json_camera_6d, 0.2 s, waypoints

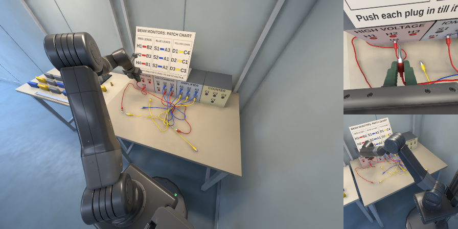R -246 -255 879, 13 29 95, 95 25 -21, 13. Base. Head -57 50. Camera 1532, 0 -64 -77
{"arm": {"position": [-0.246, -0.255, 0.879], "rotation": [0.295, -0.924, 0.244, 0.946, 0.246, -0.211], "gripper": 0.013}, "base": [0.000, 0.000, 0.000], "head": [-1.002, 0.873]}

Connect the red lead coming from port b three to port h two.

{"arm": {"position": [-0.256, -0.254, 0.916], "rotation": [0.290, -0.927, 0.237, 0.948, 0.243, -0.207], "gripper": 0.000}, "base": [0.000, 0.000, 0.000], "head": [-1.002, 0.872]}
